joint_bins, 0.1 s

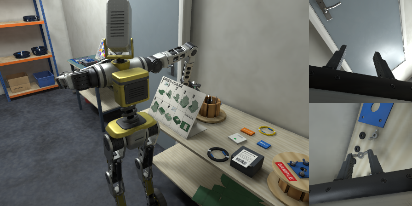R joints 3 102 -74 96 30 -46 21, 123 -716 855, -11 -71 -69, -58 61 -54, 33. L joints 72 10 -79 114 3 -42 34, 405 -205 1205, 50 -87 0, 71 41 57, 62. Torso joints 471. Base. Camera -1032 486 1620, 74 -49 -46, -56 -83 -2

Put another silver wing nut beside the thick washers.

125 127 131 126 131 127 112 0 128 128 128 128 128 128 128 145 128 128 128 128
